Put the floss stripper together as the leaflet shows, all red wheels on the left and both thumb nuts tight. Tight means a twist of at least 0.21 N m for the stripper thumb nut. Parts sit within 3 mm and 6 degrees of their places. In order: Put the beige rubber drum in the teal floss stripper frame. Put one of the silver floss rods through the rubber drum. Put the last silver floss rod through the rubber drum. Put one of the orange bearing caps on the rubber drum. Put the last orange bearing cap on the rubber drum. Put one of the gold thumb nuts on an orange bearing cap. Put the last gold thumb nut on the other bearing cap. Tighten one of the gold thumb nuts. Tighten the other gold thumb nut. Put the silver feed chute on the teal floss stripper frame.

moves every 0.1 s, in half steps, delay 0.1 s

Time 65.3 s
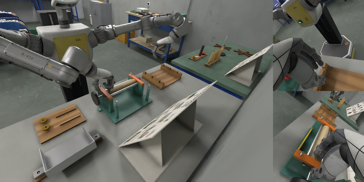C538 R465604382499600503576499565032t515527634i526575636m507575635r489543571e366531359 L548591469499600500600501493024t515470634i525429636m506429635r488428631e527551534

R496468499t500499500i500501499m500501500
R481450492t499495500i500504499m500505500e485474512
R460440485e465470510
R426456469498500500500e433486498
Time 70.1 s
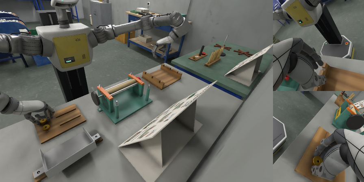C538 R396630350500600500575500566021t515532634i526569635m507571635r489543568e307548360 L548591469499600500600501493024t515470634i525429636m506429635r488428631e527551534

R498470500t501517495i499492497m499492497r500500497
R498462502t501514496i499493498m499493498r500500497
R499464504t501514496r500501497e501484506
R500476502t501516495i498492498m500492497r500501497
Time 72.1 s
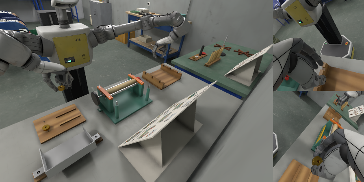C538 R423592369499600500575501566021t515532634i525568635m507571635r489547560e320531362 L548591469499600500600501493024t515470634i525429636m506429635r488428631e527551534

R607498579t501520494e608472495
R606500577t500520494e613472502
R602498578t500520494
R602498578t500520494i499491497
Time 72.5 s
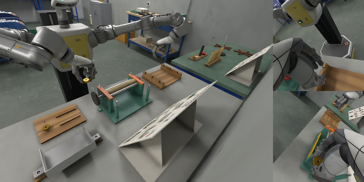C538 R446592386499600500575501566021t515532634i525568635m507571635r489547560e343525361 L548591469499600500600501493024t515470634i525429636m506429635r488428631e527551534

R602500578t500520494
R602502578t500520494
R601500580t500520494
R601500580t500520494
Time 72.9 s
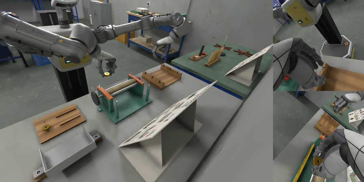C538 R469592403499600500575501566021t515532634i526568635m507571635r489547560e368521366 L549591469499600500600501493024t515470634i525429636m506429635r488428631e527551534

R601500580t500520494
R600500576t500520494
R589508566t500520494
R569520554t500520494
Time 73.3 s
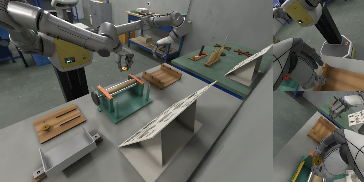C538 R491592420499600500575501566021t515532634i526568635m507571635r489547560e392521376 L549591469499600500600501493024t515470634i525429636m506429635r488428631e527551534

R540528531t500520494
R514528512t500520494m499490496
R500518500t500520494
Rt499517495i499493498m499491497
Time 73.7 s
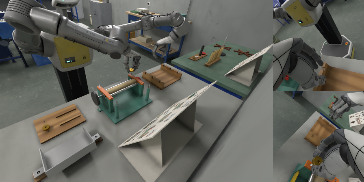C538 R498598426499600500575500566021t516532634i526568635m507571635r489547560e403524382 L549591469499600500600501494024t515470634i525429636m506429635r488428631e527551534

Rt499514496i499494498m500493497
Rt499514496
R498500502t499514496
R496502502t499514496
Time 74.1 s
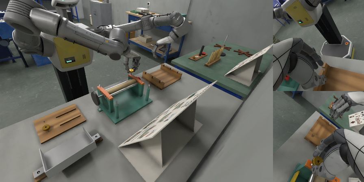C538 R499598426500600500575500566021t515532634i526568635m507571635r489547560e403525381 L549591469499600500600501494024t515470634i525429636m506429635r488428631e527551534

R494504503t499514496
R496504502t499514496
R496504502t499514496
R496504502t499514496
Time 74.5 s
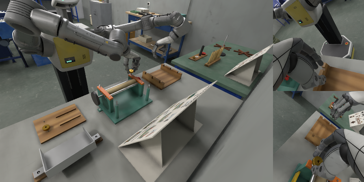C538 R498599426500600500575500566021t515532634i526568635m507571635r489547560e403525381 L548591469499600500600501494024t515470634i525429636m506429635r488428631e527551534

R496504502t499514496
Rt499514496
Rt499514497
Rt499514496
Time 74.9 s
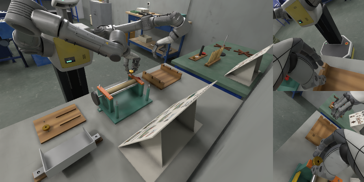C538 R498600427500600500575500566021t515532634i526568635m507571635r489547560e404526381 L549591469499600500600501493024t515470634i525429636m506429635r488428631e527551534

Rt499514496
Rt499514496i499495499
Rt499514496
R496498500t499514496
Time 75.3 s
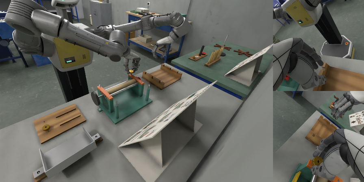C538 R498600427500600500575500566021t515532634i526568635m507571635r489547560e404525381 L548591469499600500600501493024t515470634i525429636m506429635r488428631e527551534

R494498499t498514496
Rt498514496i499494498
R496498500t498514496
Rt499516496i499493498m500491498
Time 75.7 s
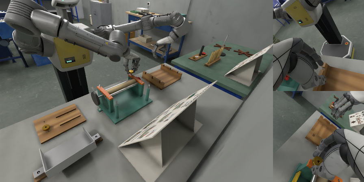C538 R498600427500600500575500566021t515532634i526568635m507571635r489547560e403525381 L549591469499600500600501494024t515470634i525429636m506429635r488428631e527551534

Rt498514496i499494498m500492498
R496500500t498513496
R496504500t498514496
R496508502t498516495i499493498m499491496
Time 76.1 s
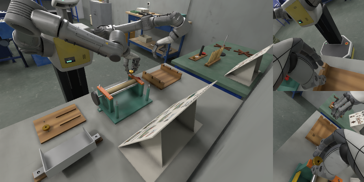C538 R498601426500600500575500566021t515532634i526568635m507571635r489547560e403526381 L549591469499600500600501493024t515470634i525429636m506429635r488428631e527551534

R494510503t499518495i499492498m499490496
R494508501t499509498i499496499m500495499
Rt500499500i500501500m501500500
Rm501500500
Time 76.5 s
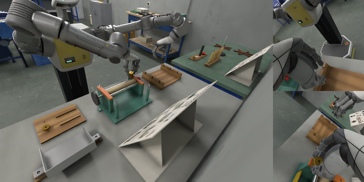C538 R498603427500600500575500566021t515532634i526567635m507571635r489547560e404526381 L549591469499600500600501493024t515470634i525429636m506429635r488428631e527551534

Rt500499500i500501500m500501500
Rt500499500i500501500
Rt500499500i500502500m500501500
Rt499495500i500506500m500504500
Rt499492500i500509500m500509499r500498505
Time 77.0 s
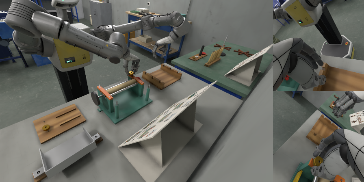C538 R498603427500600500575500566026t515530634i526570635m507574636r489547560e404527381 L548591469499600500600501494024t515470634i525429636m506429635r488428631e527551534

Ri499508500r500497507
Rm500503500r500497507
Rm500499500r500499506
Ri500501500
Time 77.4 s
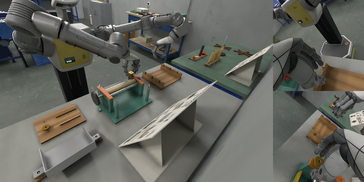C538 R498603427500600500575500566041t514522634i525579635m507581635r489543569e404527381 L548591469499600500600501494024t515470634i525429636m506429635r488428631e527551534

Rm500499500
Rr500500501
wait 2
Lt500501500i500497500
Lt498510502i501487503m500493502r500505497
Lt496524502i501475503m501480503r500520484
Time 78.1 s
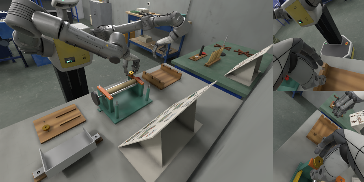C538 R498603427500600500575500566041t514522634i526580635m507580635r489543571e404527381 L548591469499600500600501493030t515472635i525425637m506427635r488429631e527551534

Lt495534499i501466499m501467501r500530461
Lt496528497i500475497m500468498r501521451
Lt497518497i500484497m500478498r501508463
Li500493498m500490498r501500482
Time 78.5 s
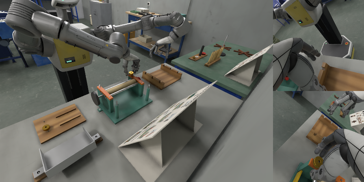C538 R498603427500600500575500566041t514522634i526580635m507580635r489543571e404527381 L548591469499600500600501494100t509507634i526390636m507391636r489458580e527551534

Lr500500494
Lt500501500r500499495
R498490500 Lt501495501i500501500m500503500
R498476502 Lt501491501i500504500m500507501
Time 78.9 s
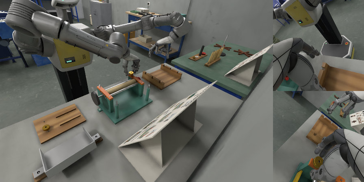C538 R498603427500600500575500566041t514522634i526580635m507580635r489543571e404527381 L548591469499600500600501494104t509510633i526390636m507388635r489457572e527551534

R487460492 Lt502489500i500507499m500510500
R467448474 L496498500t501492500i500505498m500511500
R441456449 Li500503498m500511500
R418480426 L496498499t500498499i500504499m500510500
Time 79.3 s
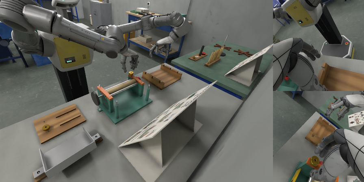C538 R494594423500600500575500566041t514522634i526580635m507580635r489543571e399523380 L549591469499600500600501494082t511498635i525400636m507400635r489457571e527551534

R404496411 Lt501494500i500507500m500510500
R398496408 Lt501491500i500510500m500511500
R396494408 Lt502490500i500510500m500511500
R394496410 Lt502490500i500510500m500510500
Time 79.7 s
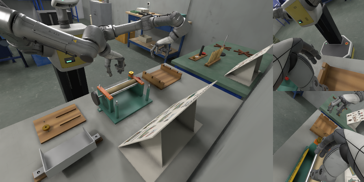C538 R474592404501600500575499566041t514522634i526580635m507580635r489543571e378522368 L549591469499600500600501493064t512491634i525408635m507413635r489457571e527551534

R396500412 L494498499500498500500t502490500i500511500m500505500
R401500414 L489498493500494500500t502491500i500505500m500503500
R401500414 L480498484500486500500t500497500i500505500
R400500412 L467498476500476500500t500497500
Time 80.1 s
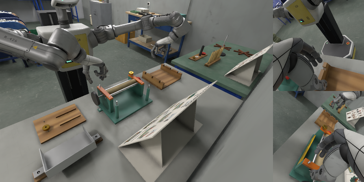C538 R452592385501600500575499566041t514522634i526580635m507580635r489543571e354525361 L547591468499600500600501497043t514479634i525419635m507421635r489457571e527551535

R400502410 L455498465500464498500m500502500
R400502408e419520498 L444498453500454498500t500493499i500504500m500504499r500499498e494488515
R400504410 L435498444498446500500t500500499i501500500m500501500r500499500
R402504409 L426500437498442500500t500501500i500499500m500499500r500500501
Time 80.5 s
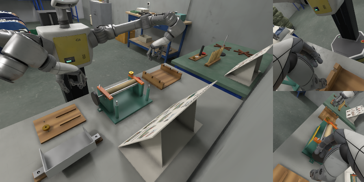C538 R431592365501600501575499566041t514522634i526580635m507580635r489543571e333530359 L537592459500600501597500526036t514475634i525423635m507424635r489456570e526549538

R404508409 L421500435498438500500t500502501
R404512411 L419498431496436500500
R414532424 L421498433496436500500e491482511
R435560448 L423498433496436500500e492478499
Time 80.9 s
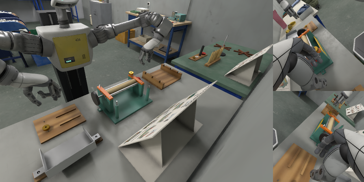C538 R409596344501600501575499566041t514522634i526580635m507580635r489543571e316538360 L519592442500600502571499571039t514477634i525421635m507422635r489456572e524546542

R462582470e493524493 L427498434496438500500e495480491
R486594486 L432496442496444500500e498482482
R498582496 L440498451496452500500e499482478
R498556500 L453506462496462500500
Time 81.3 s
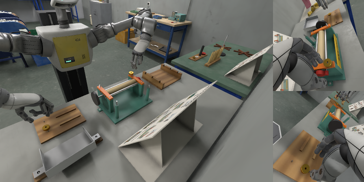C538 R404615340500600501575499566041t514522634i526580635m507580635r489543571e315544358 L505592429500600502536499593039t514477634i525421635m507422635r489456572e523541539

R496528502498502500500 L467514476496474500500
R499510504 L483522490
L494522499498496500500
hold
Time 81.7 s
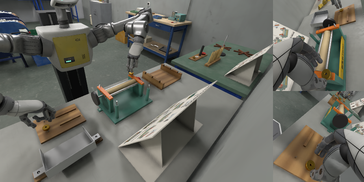C538 R404619340500600500576500565041t514522634i526580635m507580635r489543571e315545358 L501595425500600501524500597039t514477634i525421635m507422635r489456572e523541536

hold
R498498502
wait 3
R502498502 L500500504
hold
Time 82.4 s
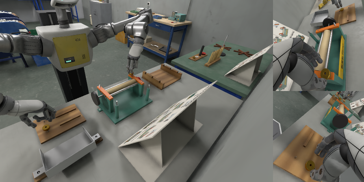C538 R404619340500600500576500565041t514522634i526580635m507580635r489543571e315545358 L501596425500600500524500597039t514477634i525421635m507422635r489456572e524542536

hold
hold
R499510504
R499524504
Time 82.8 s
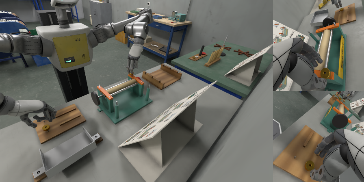C538 R404619340500600500576500565041t514522634i526580635m507580635r489543571e315545357 L501596425500600500524500597039t514477634i525421635m507422635r489456572e524542536

R499530504
R499532504t500502500i500499500m500499500
R499528504t501505500i500496500m500495500
R498522502t501505500
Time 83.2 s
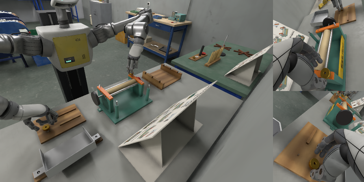C538 R404626340500600500576500566040t514523634i526579635m507579635r489543571e316547356 L501596425500600500524500597039t514477634i525421635m507422635r489456572e524542536

R498512502t501505500i500496500m500495500
Rt501504500i500496500m500495500
Rt501504500i500496500m500495500
R500498502t501504500i500496500m500495500
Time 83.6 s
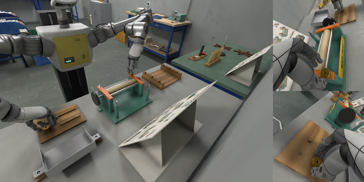C538 R404629340500600500576500565028t515529634i526574635m507573635r489543571e316548356 L501596425500600500524500597039t514477634i525421635m507422635r489456572e524542536

Rt500499500i500496500m500501500
Rt500499500i500496500m500501500
Ri500495500
Rt500502500i499500500m500499500
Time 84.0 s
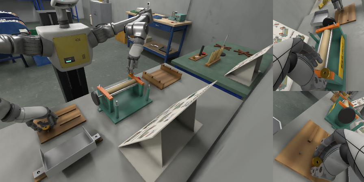C538 R404629340500600500576500565026t515528635i526569635m507572636r489543571e316548356 L501596425500600500524500597039t514477634i525421635m507422635r489456572e524542536

Rt501508498i499498499m500496499r500500499
Rt501511497i499497498m500495498r500500497
Rt501510498i500496499
R498496502t500510498i500495499m500495498r500500497
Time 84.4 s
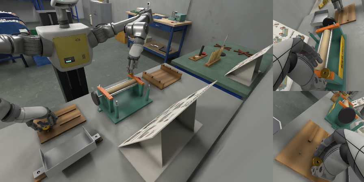C538 R404629340500600500576500565023t515531634i525569635m507571635r489543569e316548356 L501596425500600500524500597039t514477634i525421635m507422635r489456572e524542536

R498484502t500512497i499494499m499494498r500500497
R498470502t501513496i499493498r500500497
R500464502t501514496i499493498m499492497r500500497
R502464500t501514496i499492498r500501497
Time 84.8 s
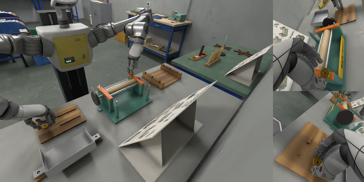C538 R404625340500600500576500565022t515532634i525568635m506571635r489543565e316547356 L501596425500600500524500597039t514477634i525421635m507422635r489456572e524542536

R500478500t500514496r500501497
Rt500515496r500501497
Rt500516495m500491497r500501498
Rt500518495i499491497m500490497
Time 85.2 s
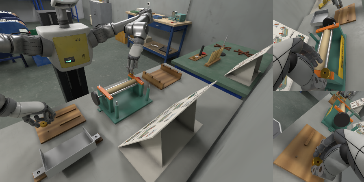C538 R404621340500600500576500565021t515532634i526568635m506571635r489545561e315546357 L501596425500600500524500597039t514477634i525421635m507422635r489456572e524542536

R500494502t500519495r500502499
R500482502t500519494
R500464502t500519494m500490496
R499436504t500518494
